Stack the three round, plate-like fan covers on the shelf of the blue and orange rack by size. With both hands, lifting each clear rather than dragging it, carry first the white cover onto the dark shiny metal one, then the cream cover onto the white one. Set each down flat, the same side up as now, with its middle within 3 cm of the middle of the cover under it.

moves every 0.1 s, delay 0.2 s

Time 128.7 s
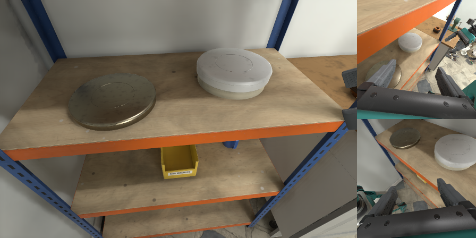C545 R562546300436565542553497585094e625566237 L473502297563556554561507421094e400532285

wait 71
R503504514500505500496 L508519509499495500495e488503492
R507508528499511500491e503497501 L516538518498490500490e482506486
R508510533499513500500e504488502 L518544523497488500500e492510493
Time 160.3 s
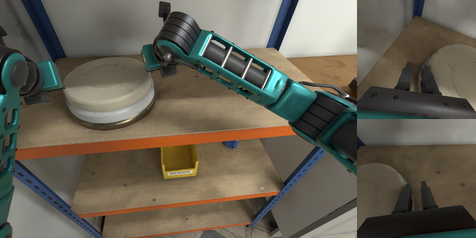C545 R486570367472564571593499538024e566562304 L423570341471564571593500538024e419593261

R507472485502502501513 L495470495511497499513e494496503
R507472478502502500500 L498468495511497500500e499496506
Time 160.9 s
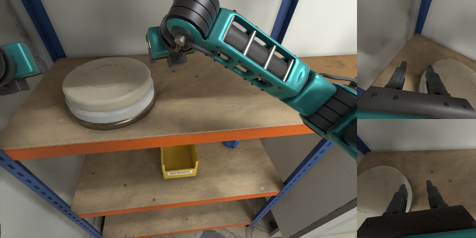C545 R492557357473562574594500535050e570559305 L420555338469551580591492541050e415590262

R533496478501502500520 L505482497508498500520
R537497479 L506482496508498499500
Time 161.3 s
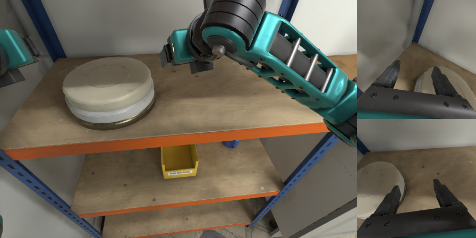C545 R505555347474559576595500532082e580560302 L422547336467541585590486542079e415589264

R538500484 L507484496508498499500
R523500490500501500500 L505490497
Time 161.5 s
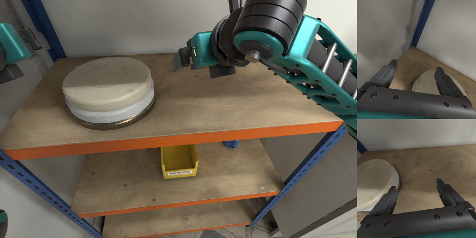C545 R514554342474559577595500532094e588560298 L423543335465536587589483542093e417589265

R507500497
L499501501500500500500
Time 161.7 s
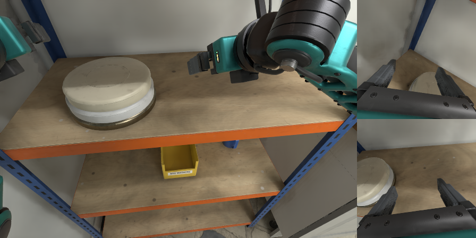C545 R522554339475558577595500531094e597560293 L424540334465531588588480543094e418589266

hold
hold
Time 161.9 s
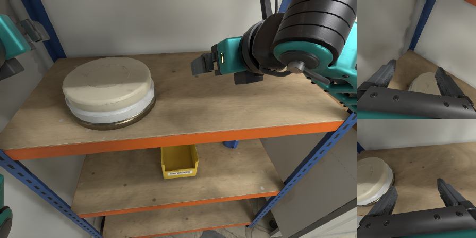C545 R522554339475558577595500531094e599560292 L425540334465531588588480543094e418589267

L500500500
hold
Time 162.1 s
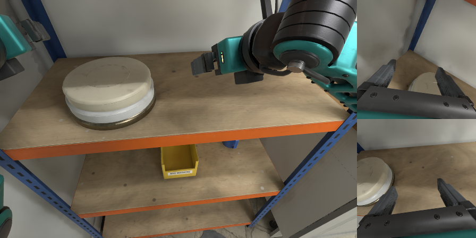C545 R522554339475559577595500531094e599560292 L425540334464531588588480543094e418589267

hold
hold
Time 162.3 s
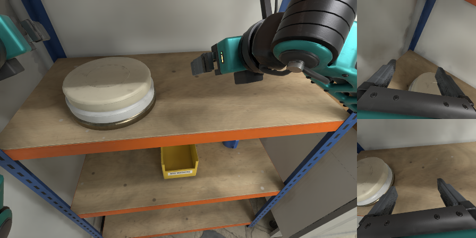C545 R522554339475559577595500531094e599559292 L425540334464531588588480543094e418589267

hold
hold
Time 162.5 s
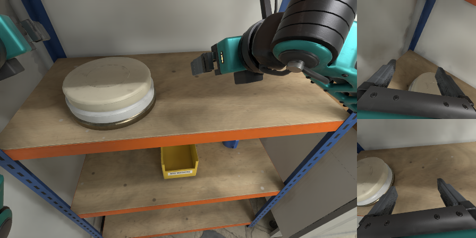C545 R522554339475559577595500531094e599559292 L425540334464531588588480543094e418589267

hold
hold
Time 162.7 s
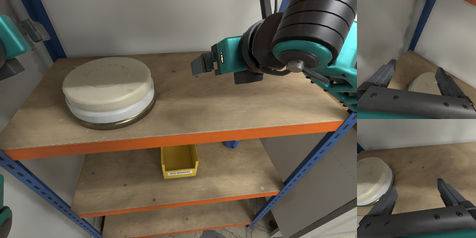C545 R522554339475559577595500531094e599559292 L425540334464531588588480543094e418589267

done
